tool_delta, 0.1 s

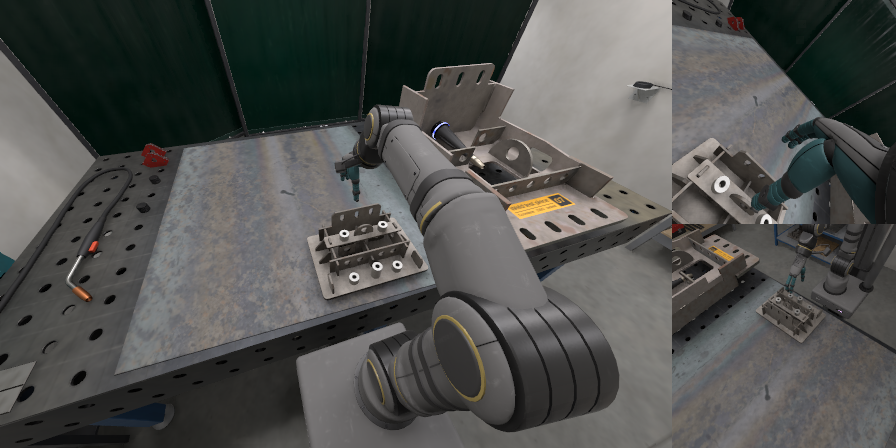R 36 343 454, -2 100 0, -30 0 95, 75, tips 13 -5 105, 18 82 106, 3 83 105. Base. Camera 627, 0 73 69, 100 0 0

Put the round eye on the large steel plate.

R463495560500507500480t500511500i500489500m500488500 B500500500
